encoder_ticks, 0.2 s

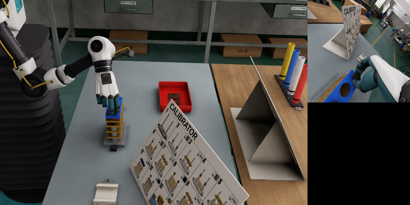R joints 21 12 102 -27 -110 64, 446 -392 970, 1 0 -100, 19 -98 0, 21, tips 16 27 124, 24 63 125, 6 63 125, -10 43 56, -22 41 51. Torso joints 400. Base. Camera 499 -1347 1683, 8 81 -58, 100 -8 3
2285,2180,3204,1745,802,2779,21,16,27,124,24,63,125,6,63,125,-10,43,56,-22,41,51,400,0,0,2048

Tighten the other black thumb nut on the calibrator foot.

2236,2225,3277,1850,855,2665,29,15,23,124,23,68,125,6,69,125,-10,43,55,-21,41,52,400,0,0,2048
